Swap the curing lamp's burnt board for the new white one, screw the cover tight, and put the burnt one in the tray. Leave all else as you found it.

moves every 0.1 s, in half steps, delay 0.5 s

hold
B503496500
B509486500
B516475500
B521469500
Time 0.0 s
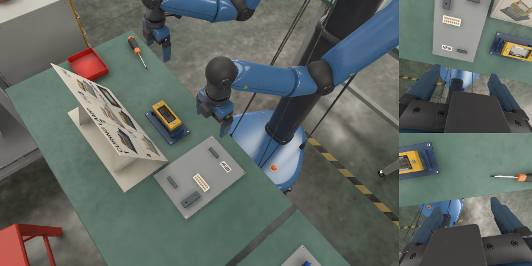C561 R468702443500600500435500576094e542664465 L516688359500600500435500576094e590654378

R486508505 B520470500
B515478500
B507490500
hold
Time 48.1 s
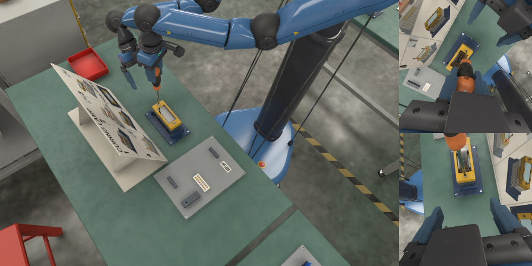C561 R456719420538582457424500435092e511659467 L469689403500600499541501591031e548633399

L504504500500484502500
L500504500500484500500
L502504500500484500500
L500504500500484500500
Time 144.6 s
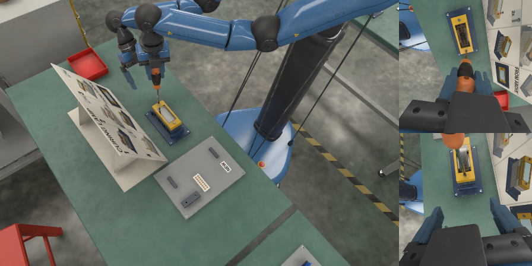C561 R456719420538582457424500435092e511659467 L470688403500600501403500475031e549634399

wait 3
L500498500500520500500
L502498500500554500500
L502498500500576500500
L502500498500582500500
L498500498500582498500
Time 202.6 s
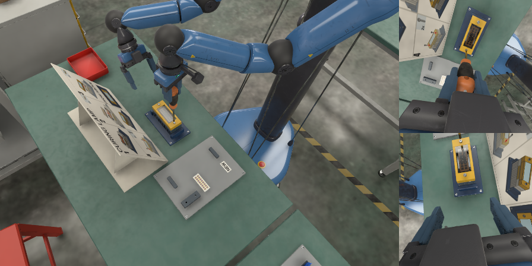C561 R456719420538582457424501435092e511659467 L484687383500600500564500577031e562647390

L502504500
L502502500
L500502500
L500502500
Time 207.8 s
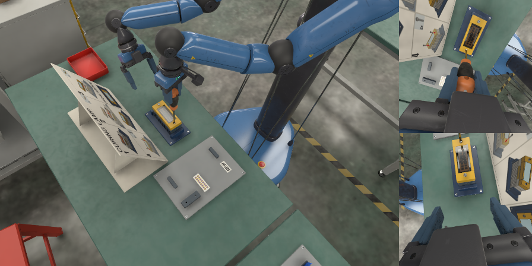C561 R456719420538582457424500435092e511659467 L484689383500600500564500577031e562647390

L500504500
hold
hold
L500502500
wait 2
L500498500
L500496500
L502494502498500502500
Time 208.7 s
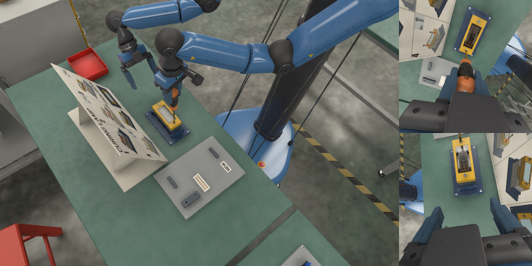C561 R456719420538582457424500435092e511659467 L484689383501600500564500577031e562647390

hold
L502496502
L504496500500500502500
hold
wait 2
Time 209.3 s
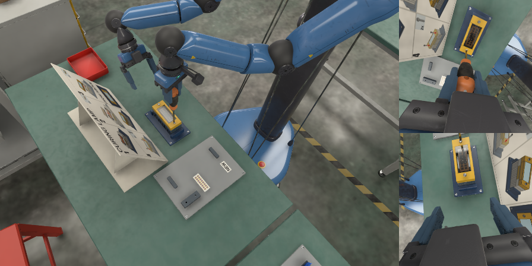C561 R456719420538582457424501435092e511659467 L485689383500600499564501577031e563648390

hold
hold
hold
hold
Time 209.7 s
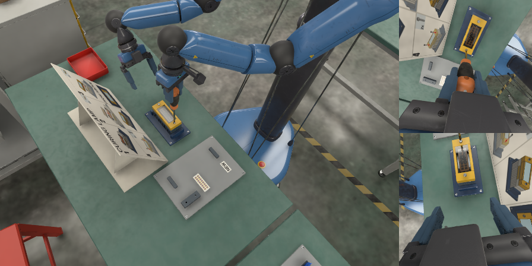C561 R456719420538582457424501435092e511659467 L485688383499600499564501577031e563648390

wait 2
L500502500
L500504500
L500504500
L500504502
L500504500
L502504500
hold
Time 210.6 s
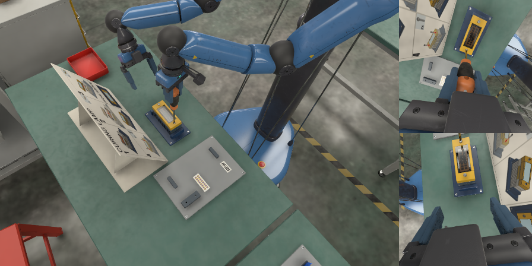C561 R456719420538582457424501435092e511659467 L485689383499600499564501577031e563648390

L500500500
hold
hold
hold
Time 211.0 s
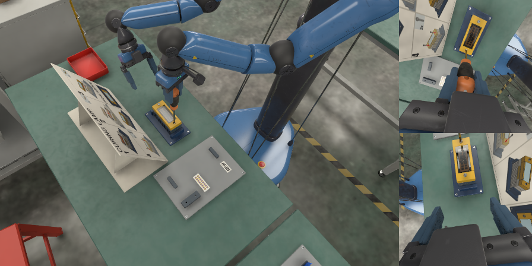C561 R456719420538582457424500435092e511659467 L485689383499600499564501577031e563648390

hold
L502498500
hold
hold
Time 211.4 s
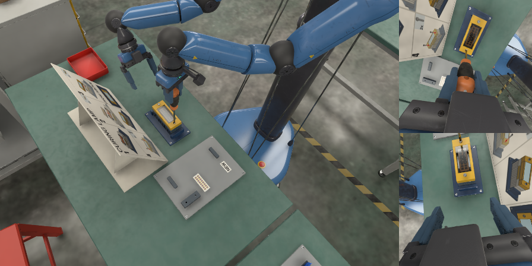C561 R456719420538582457424501435092e511659467 L485689383499600499564501577031e563648390

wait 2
L500500502
L500502502
L500504500
hold
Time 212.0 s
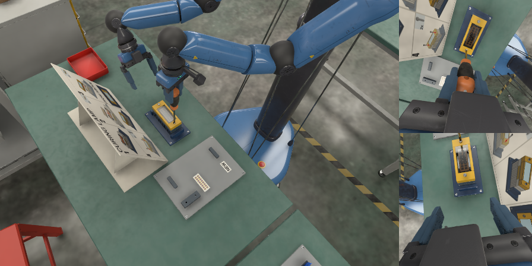C561 R456719420538582457424501435092e511659467 L485689383499600499564501577031e564648390

L500504500500496500500
L500504500500490500500
L500504500500486500500
L500504500500484500500
L500504500500484500500
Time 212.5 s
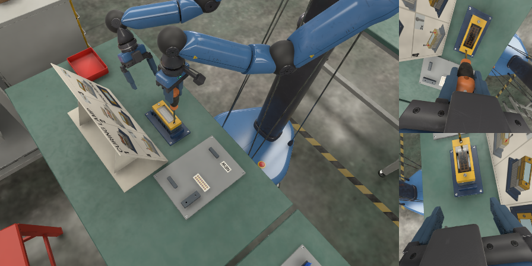C561 R456719420538582457424500435092e511659467 L485689383499600499564502577031e563648390

L500504500500484500500
L500502500500484500500
L500504496502484500500
L500504496502484500500
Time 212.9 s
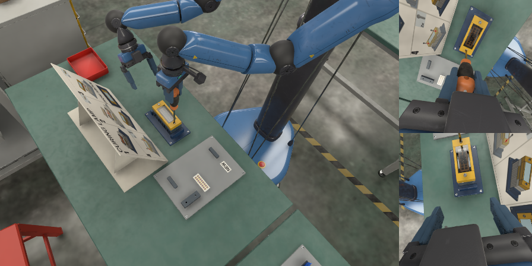C561 R456719420538582457424500435092e511659467 L485689383499600499557502582031e563648390

L500502500500482500500
L500502502498482500500
L500504500500484500500
L500504500500484500500
